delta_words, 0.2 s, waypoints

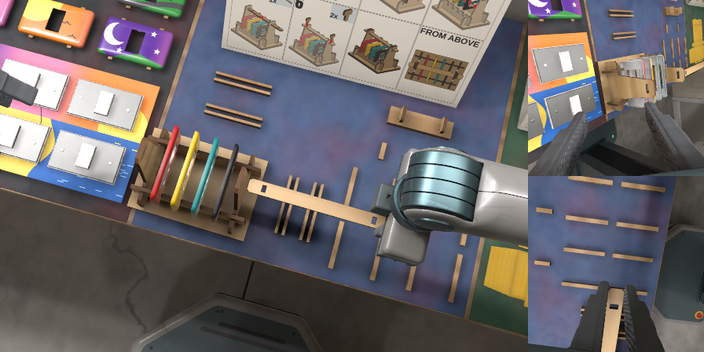R 190 852 114, 1 100 0, -29 0 -96, 19. L -325 792 280, 69 70 -20, 67 -72 -20, 70. Base. Camera 1001, 2 98 21, 100 -2 0

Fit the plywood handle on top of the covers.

R left 3 down 1 tipaway 0 close 19 L left 3 up 1 tipaway 0 B500500500
